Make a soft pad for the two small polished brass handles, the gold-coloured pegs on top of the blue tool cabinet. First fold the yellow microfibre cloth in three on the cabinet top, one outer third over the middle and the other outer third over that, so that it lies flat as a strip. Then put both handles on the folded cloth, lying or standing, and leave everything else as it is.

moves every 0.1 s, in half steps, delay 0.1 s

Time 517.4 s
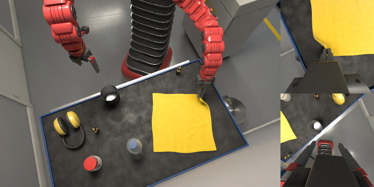C571 R442682344500600500409500541080e436608393 L578739326499593462400499500003e579679404

L387470468504500500500
L384482479504500500500
L383494491504500500500
L384504501
L396516526
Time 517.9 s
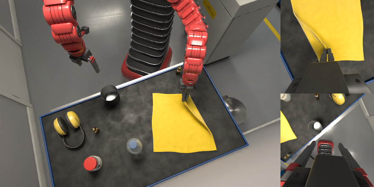C571 R442682344500600500409500541080e436608393 L554735321500594465400500500003e566677394

L418522552502500502500
L461526571
L500526576
L523526562e534514552
L529522542
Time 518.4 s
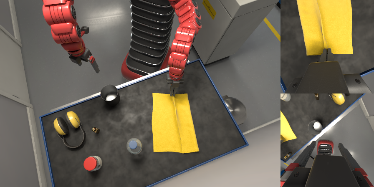C571 R442682344500600500409500541080e436608393 L543740332500594466400500499003e561683400

L520514521
hold
hold
hold
hold
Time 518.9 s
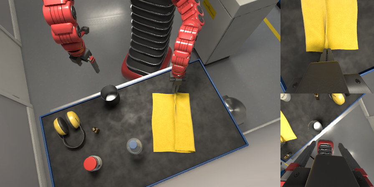C571 R442682344500600500409500541080e437608393 L546743335499594467400499500003e565684405

L504502504500500498500
L508508503
L508512503
L508512501498500498525
hold
L502502502
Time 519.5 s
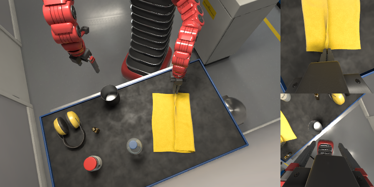C571 R442682344500600500409500541080e436608393 L547745335500594467400500500003e565684405

hold
hold
hold
L500496502
L498486500
L494474496
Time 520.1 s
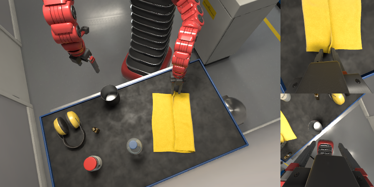C571 R442682344500600500409500541080e436608393 L548746335501594466400501500028e565685406

L473460492
L449454490
L413466495
L388484500502500500500
L378502503
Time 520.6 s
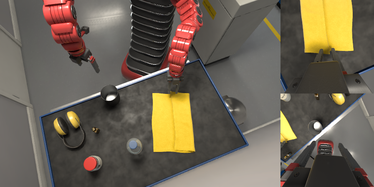C571 R442682344500600500409500541080e436608393 L541739334501594466400500500028e561683402

L384512507
L412526507
L440536505
L468542504
L486538505
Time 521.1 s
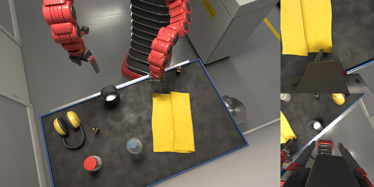C571 R442682344500600500409500541080e437608393 L519743334501594467400501499028e546686398

L498526504
hold
hold
hold
hold
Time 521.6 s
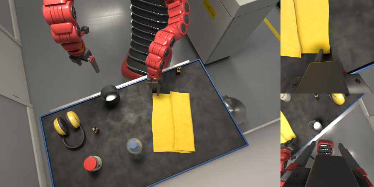C571 R442682344500600500409500541080e436608393 L518748334501594466400500499028e544688399

L500500502
L502502502500500500492
L504502502
L508500503500500500485
L510500503
L510500503500500500493
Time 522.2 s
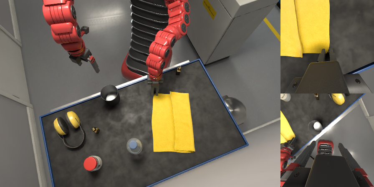C571 R442682344500600500409500541080e436608393 L519749334501594466400500499013e544689399

L510500501
L510502501
L510502501
L510502503
hold
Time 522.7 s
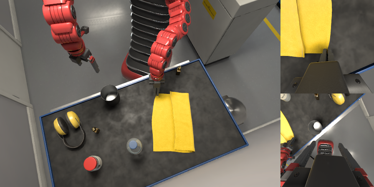C571 R442682344500600500409500541080e436608393 L521749334501594466400500499004e546689400

hold
hold
hold
L505482492
L518466477500500502500
L553442454
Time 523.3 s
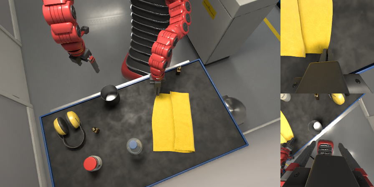C571 R442682344500600500409500541080e437608393 L521748334501594466400500499004e547688400

L590428437500500502495
L629428428
L654442436
L676472469498500498500
L673496507494500498500
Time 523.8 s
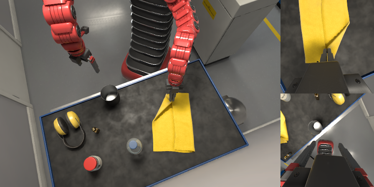C571 R442682344500600500409500541080e436608394 L544736321499595467400499500002e556679391

L631514558
L573522593
L511526589500500500500e534518578
L474526560
L464522529
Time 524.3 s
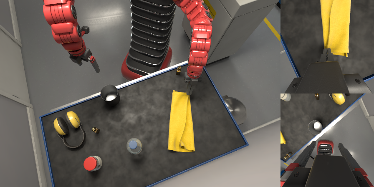C571 R442682344500600500409500541080e436608393 L564739333500594465400500499001e573680404

L469516508
hold
hold
hold
L498498504
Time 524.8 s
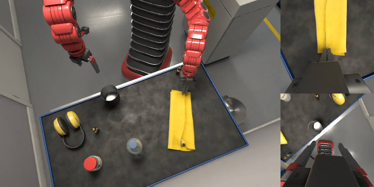C571 R442682344500600500409500541080e437608393 L559742334500594465400500499001e571682407

hold
hold
hold
L487476487502500500500
L474456472
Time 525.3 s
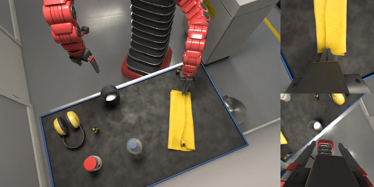C571 R442682344500600500409500541080e436608393 L559742334500594466400500500001e571682407

L442434452502500500500
L416428444502498500500
L390440450
L371460466
L351490495
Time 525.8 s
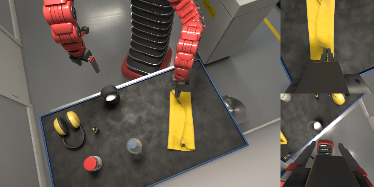C571 R442682344500600500409500541080e437608393 L544731324500594467400499499001e563677394

L342516526
L368546564498502500500
L412566589e464552557
L462568575
L493558545
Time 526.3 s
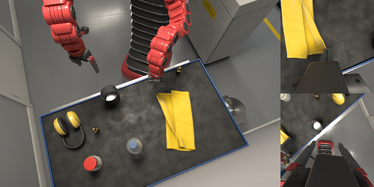C571 R442682344500600500409500541080e436608393 L518737333501594466400500499001e545682395

L511544513
L516534503
L512520501
hold
hold
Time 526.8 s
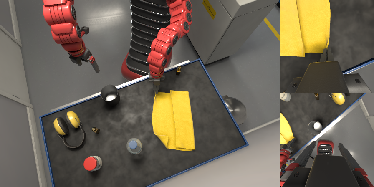C571 R442682344500600500409500541080e437608393 L520746336500594467400500499001e547687400

hold
hold
hold
L511480483
L527462464500498498500
L561436433
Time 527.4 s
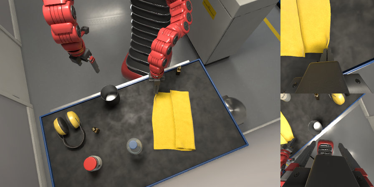C571 R442682344500600500409500541080e437608393 L520746336500594467400500500001e547687400

L592424415502498498500
L628416414
L650420437500500500500
L666436495498500500500
L665460556496500500500
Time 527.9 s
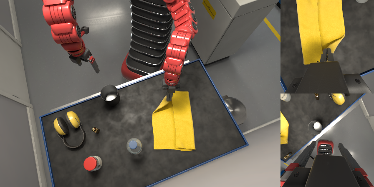C571 R442682344500600500409500541080e436608394 L539732320500595468400500499001e555676388

L628516599496500498500e608512606
L579568610e571538617
R498498504 L522586585e526544584
L486568547
L471540516
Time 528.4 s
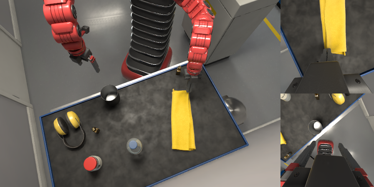C571 R442682345500600500409500541080e436608394 L563735335501594466400501499001e574678406

L472520502
L482508499
hold
hold
hold
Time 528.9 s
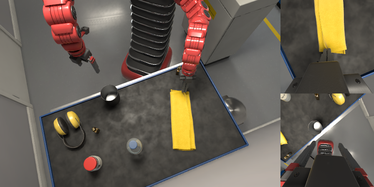C571 R442682344500600500409500541080e437608393 L559741336501594466400501499001e572681408

hold
L498504502502500502500
L496510502
L492514503
L492514503500500500526
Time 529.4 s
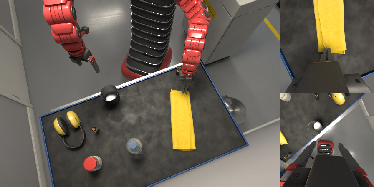C571 R442682344500600500409500541080e437608393 L558742336500594467400500499001e572681407

L492508503
hold
hold
L500496502
L500486500
L502472498500502500512
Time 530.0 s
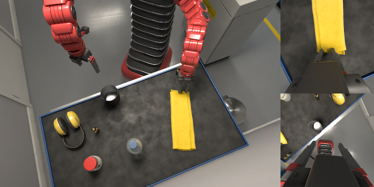C571 R442682344500600500409500541080e437608393 L557744336500594467400500499027e571683407

L504448500
L505428510504504500500
L503414536508510499500e530448498
L497414566514516499500e539438509
L493432597518522499500e544440527
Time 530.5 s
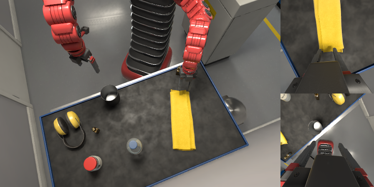C571 R442682344500600500409500541080e437608393 L558734337500595468400500501039e573677406

L491456619522526498500e541450535
L487478625524526498500e533464542
L487486619522524498500e527470540
L485490593518520499500e518476529
L489494567514514499500e513476519
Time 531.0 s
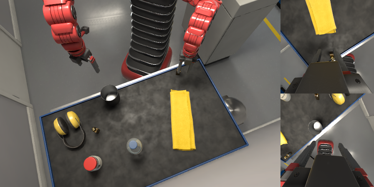C571 R442682344500600500409500541080e437608393 L556724359497598480402501518039e582667415

L493496539
L496498520
hold
L498498506502500502500
hold
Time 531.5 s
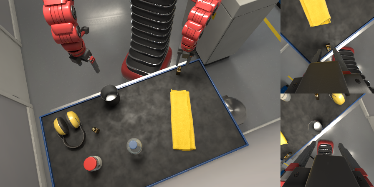C571 R442682344500600500409500541080e437608393 L555724367497599486403500524039e584664418

hold
L496508504500502500500
L494522504e488524501
L492540507e480540505
L492552507500502500500e479542508
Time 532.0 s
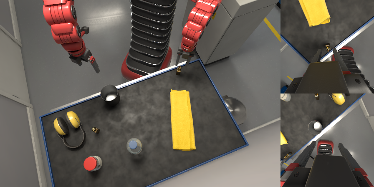C571 R442682344500600500409500541080e437608393 L554725368496599487403499524039e583665418

L494550504e483532507
L498542504
L498524502
hold
L500500502
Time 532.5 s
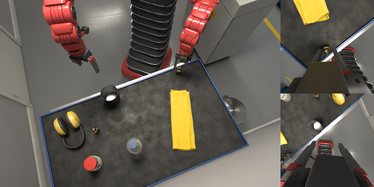C571 R442682344500600500409500541080e437608393 L553735368496599488403499525039e580672420

L500498502500500500492
hold
hold
L500498502500500498492
hold
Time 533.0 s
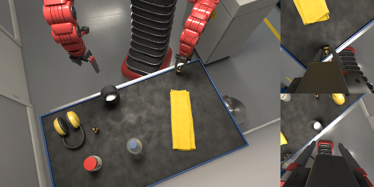C571 R442682344500600500409500541080e437608393 L553736368496599487403499525031e580672420

L500498502500500500492
hold
L498496504500500500492
hold
hold
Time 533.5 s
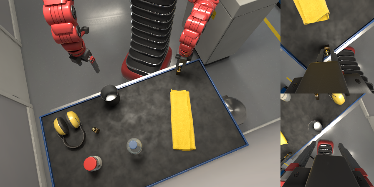C571 R442682344500600500409500541080e437608393 L553736368496599488403499525020e580672420

L500496502
hold
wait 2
L498484504
L496470504498500500500
L498450500
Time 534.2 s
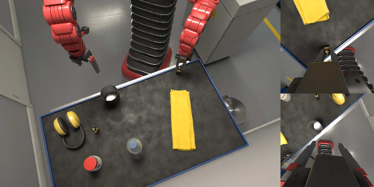C571 R442682344500600500409500541080e437608393 L553735368497599488403500525020e580672420

L499438488
L501444458496492500500
L500458426498484500500
L500474392496478500500
L499484376496474500500
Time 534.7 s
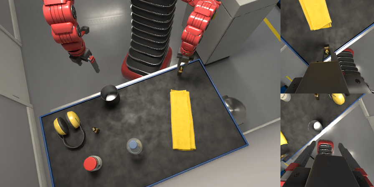C571 R442682344500600500409500541080e437608393 L554725360496599486402499520020e580668413

L496494370494474498500
L492502372492474497500
L492516392494478496500
L496530414494482496500
L497540438
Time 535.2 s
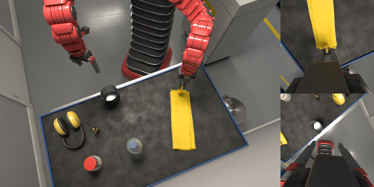C571 R442682344500600500409500541080e437608393 L553727334498599484400499503020e570667393

L501544454
L500534452496498498500
L500522442496500498500
L499520434492500499500
L499530432488500497500
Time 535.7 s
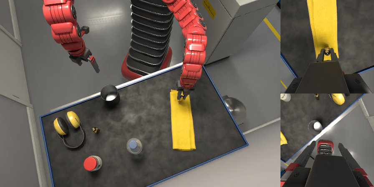C571 R442682344500600500409500541080e436608394 L553734322499598482400499499020e560670385

L500548442486500497500
L500558450486500497500
L501552464488500497500
L502536476490500499500
L501520488
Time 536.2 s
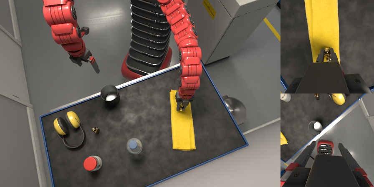C571 R442682344500600500409500541080e437608393 L552744310499597475400499500019e551673378

hold
L502502502498500498500
hold
hold
hold
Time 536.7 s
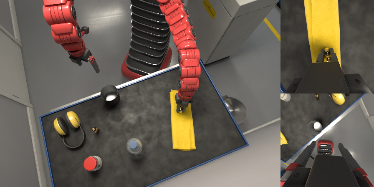C571 R442682344500600500409500541080e436608394 L552746309500596473400500500019e550674378

L500500504500500500515
L500500504500500500512
L500498502
hold
L500490502
L500480502
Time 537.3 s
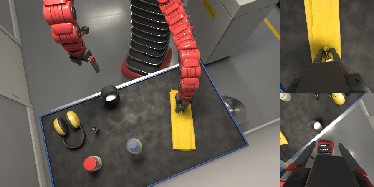C571 R442682344500600500409500541080e437608393 L553746309500596473400500500031e550674377

R492498505e494510498 L498458502
R481498507498500500500 L496432504
R455498509496502500500 L484414503498504500492
R423496510494502502500e449530516 L465406495494510502500
R393496516492502503500e432530525 L439410483488520503500
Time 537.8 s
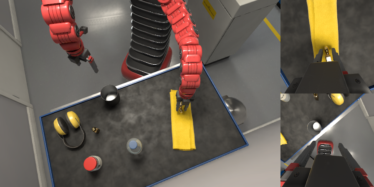C571 R440682344500600500409500541080e434609395 L552737309500596472400500500031e553671378

R375498523492504503500 L413416468484526505497
R366500532492504503500 L395422460480532505500
R362500536492504503500 L382428457481534507500
R364498538492502505500 L381432459481534507520
R375498540492502505500 L381434461481534507500
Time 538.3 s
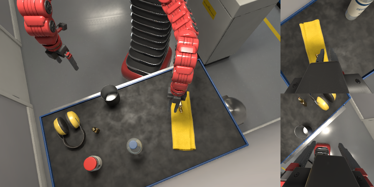C571 R415682349498600494410500543080e419614403 L535720302492593463402498518020e550666377

R399500538 L381436463481534507500
R424500532496502502500 L379438465481534509500
R453500522 L375436465481532509500
R477498512 L375438467481532509500
L371438470481532509500
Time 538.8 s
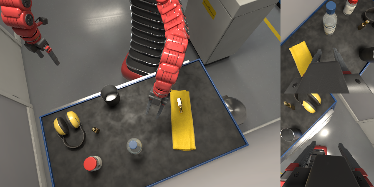C571 R394682355495599491410500544080e407616411 L510707294477586455409497541040e539662372

L373438471483532509500
L372440476483530511500
L376446481485530511500
L375446485485528511500
L375444485485528511500
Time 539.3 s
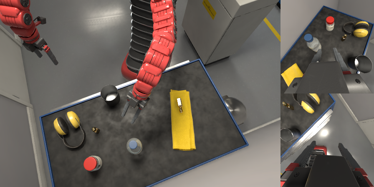C571 R393682356495599491410500544080e406616411 L483696288460578452421497561040e525657366

L373444490485528511500
L373440492485528511500
L379440493485526511500
L387446496487526511500
L410454499489520509500
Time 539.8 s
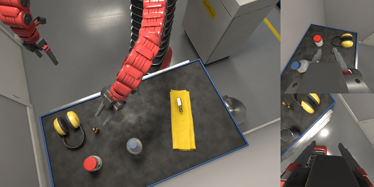C571 R393682356495599491410500544080e406616411 L456684285445570455436498576040e510650362

R502498504 L436468501492516507500
L462474501
L484488501496504502500
hold
hold
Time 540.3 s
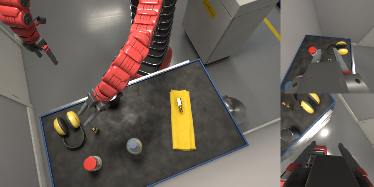C571 R393682356495599491410500544080e406616411 L442677284437565457444500583040e504644360

hold
hold
hold
R502496506 L504498502
hold
hold
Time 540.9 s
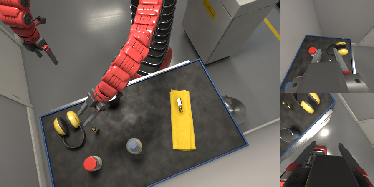C571 R394682356495599491410500544080e406616411 L442678284437564457444501583040e504644360

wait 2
R502500502 L502500502
R502508502e498508496 L502508502e492500499
R502520502e498522496 L502522504e492514499
R502536504e500536498 L500536504e492528499
R500548502e500546496 L500548502e496540496
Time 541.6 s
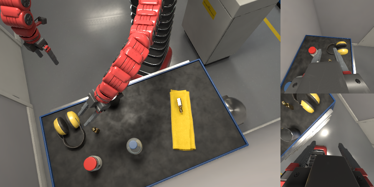C571 R394684356495599491410500544080e406617412 L442679284437564457444500583040e504645360

R502552502e500548496 L502550500e498542496
R502546502e500544496 L502544500500500500500e498538496
R502546502e500546496 L502544502e496542496
R500546502e498550496 L500546504e496546496
R500550502e498554496 L500550504e496548496
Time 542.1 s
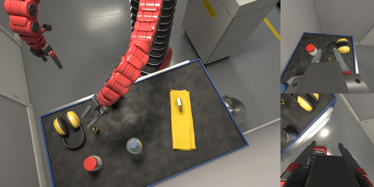C571 R394694356495599491410500544080e406626412 L442690284437564457444500583040e504655360

R502548502e500552496 L500548502e498546496
R502546502e500550496 L502546502e498542496
R502540502e500544496 L502540502e498538496
R502540504e498542496 L502540502e496538496
R502544504e498546496 L502544502e496542496
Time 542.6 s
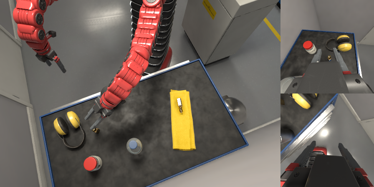C571 R394705356495599491410500544080e406637412 L442700284437565457444500583040e504665360

R502548502e498550496 L502548502e496546496
R500554502e498556496 L500552502e496550496
R500554502e500556496 L500552502e496550496
R502554502e500558496 L502554502e498552496
R502552502e500556496 L502550502e498550496
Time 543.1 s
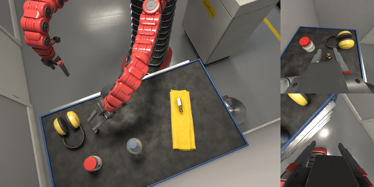C571 R394715356495599491410500544080e406648412 L442711284437565457445500583040e503676360

R502550502e500556496 L502550502e498550496
R502546502e498552496 L502544502e496546496
R502534502e498544496 L502534502e496538496
R502520502 L500520502
hold
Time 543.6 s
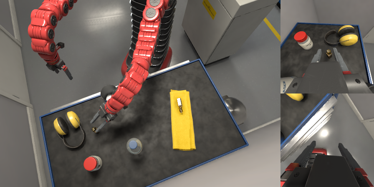C571 R394726356495599491410500544080e406659412 L442722284437565457445500583040e503687360

hold
hold
L498510500
R500500502 L492522499
L484540495
